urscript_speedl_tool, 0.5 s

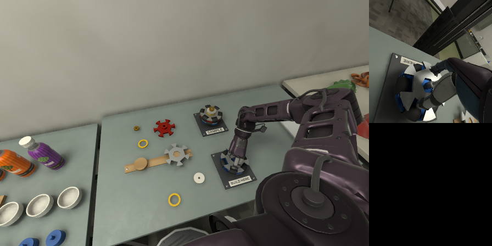R 219 623 318, -8 100 1, -27 -1 -96, 68, tips 11 0 105, 19 81 106, 5 80 105, -8 36 47, -18 35 43. Base. Head -31 50. Camera 690, 0 77 64, 100 0 0

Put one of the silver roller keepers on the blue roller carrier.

speedl(in_tool([-0.001, 0.000, -0.007, 0.01, 0.01, -0.01]), a=5)
rq_move(87)
set_thumb([0.003, 0.000, 0.000])
set_index([0.000, 0.000, 0.000])
set_middle([0.000, 0.000, 0.000])
set_ring([0.000, 0.000, 0.000])
set_little([0.000, 0.000, 0.000])
set_base([0.000, 0.000, 0.000])
set_head([0.00, 0.00])
